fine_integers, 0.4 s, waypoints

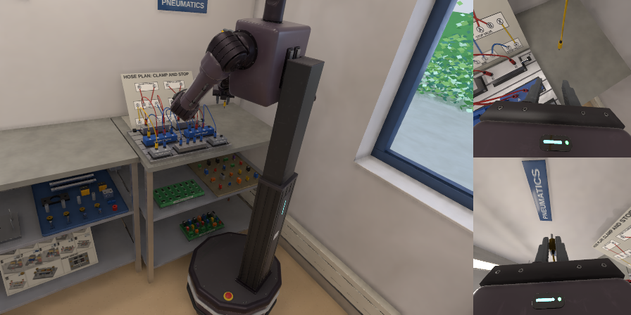R 496 -349 1367, 95 28 14, 17 -6 -98, 13. L 366 -210 1056, 33 -46 -82, -81 -59 0, 40. Base. Camera -481 1031 1612, 43 -75 -51, -82 -56 14
49594,-34940,136702,-12687,8544,-11322,1260,36553,-20983,105575,24612,-12553,7678,4048,0,0,0

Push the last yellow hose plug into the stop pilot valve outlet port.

49591,-34936,136712,-12698,8559,-11330,34,36552,-20983,105573,24613,-12553,7674,4048,4,-1,2
